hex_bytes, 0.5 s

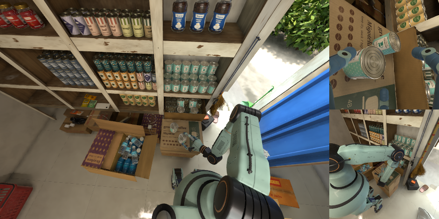R 182 903 277, -60 47 65, 48 -45 76, 100, tips 0 -59 147, 50 29 147, -50 29 147. Base. Camera 1079, 0 85 53, 100 0 0

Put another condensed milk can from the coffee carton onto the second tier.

76B7849A18108118054A0800800800800800800800800800800800800
